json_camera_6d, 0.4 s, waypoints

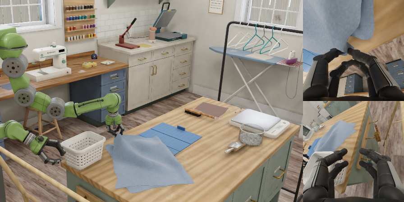R -444 270 1704, 82 54 20, -33 73 -59, 28, tips 19 -22 146, 18 22 147, -18 22 147, -18 -22 147. L -223 192 2104, -3 78 62, -99 7 -13, 0, tips 18 -9 142, 18 -25 144, -18 -4 147, -18 5 147. Camera 1924, 5 -93 -36
{"right": {"position": [-0.444, 0.270, 1.704], "rotation": [0.466, -0.419, -0.779, -0.334, 0.732, -0.593], "gripper": 0.028, "thumb": [0.019, -0.022, 0.146], "index": [0.018, 0.022, 0.147], "middle": [-0.018, 0.022, 0.147], "ring": [-0.018, -0.022, 0.147]}, "left": {"position": [-0.223, 0.192, 2.104], "rotation": [0.150, 0.620, -0.770, -0.988, 0.073, -0.134], "gripper": 0.000, "thumb": [0.018, -0.009, 0.142], "index": [0.018, -0.025, 0.144], "middle": [-0.018, -0.004, 0.147], "ring": [-0.018, 0.005, 0.147]}}

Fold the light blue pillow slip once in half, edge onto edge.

{"right": {"position": [-0.444, 0.270, 1.704], "rotation": [0.466, -0.419, -0.779, -0.334, 0.732, -0.593], "gripper": 0.028, "thumb": [0.019, -0.022, 0.146], "index": [0.018, 0.022, 0.147], "middle": [-0.018, 0.022, 0.147], "ring": [-0.018, -0.022, 0.147]}, "left": {"position": [-0.231, 0.220, 2.123], "rotation": [0.150, 0.621, -0.769, -0.988, 0.072, -0.134], "gripper": 0.000, "thumb": [0.018, -0.031, 0.124], "index": [0.018, 0.014, 0.124], "middle": [-0.018, 0.040, 0.109], "ring": [-0.018, -0.040, 0.109]}}
